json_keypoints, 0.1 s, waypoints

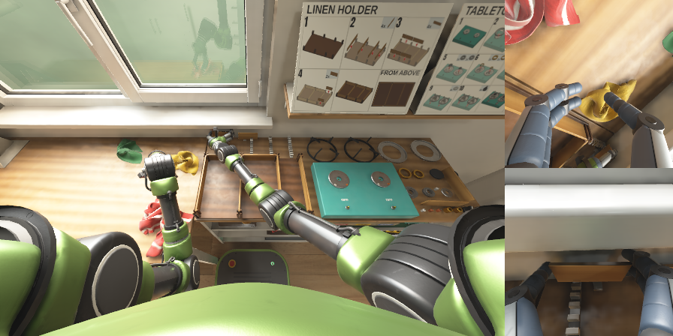R 766 172 848, 94 -4 -34, -1 -100 9, 103, tips 0 -61 145, 12 55 147, -12 63 146. L 475 363 902, 20 16 -97, 75 61 26, 32, tips 0 31 146, 12 -18 147, -12 -18 146. Base. Head 0 58. Camera 102 2 1539, 53 0 -85, 0 -100 0
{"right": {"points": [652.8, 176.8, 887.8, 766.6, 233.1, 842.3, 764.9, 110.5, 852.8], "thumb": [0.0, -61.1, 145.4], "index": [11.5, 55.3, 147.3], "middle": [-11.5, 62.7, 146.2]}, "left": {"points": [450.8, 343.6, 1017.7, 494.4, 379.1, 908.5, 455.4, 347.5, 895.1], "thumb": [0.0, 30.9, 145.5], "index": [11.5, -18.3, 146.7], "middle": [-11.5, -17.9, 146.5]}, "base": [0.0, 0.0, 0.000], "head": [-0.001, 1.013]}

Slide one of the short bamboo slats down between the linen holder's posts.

{"right": {"points": [644.0, 176.1, 890.4, 759.4, 223.1, 850.6, 757.6, 119.3, 859.5], "thumb": [0.0, -48.1, 146.9], "index": [11.5, 48.1, 147.3], "middle": [-11.5, 49.2, 148.1]}, "left": {"points": [450.8, 343.7, 1018.5, 494.1, 379.0, 909.2, 455.5, 347.6, 895.9], "thumb": [0.0, 31.5, 145.7], "index": [11.5, -19.0, 146.8], "middle": [-11.5, -17.8, 146.5]}, "base": [0.3, -0.1, 0.000], "head": [0.002, 1.013]}
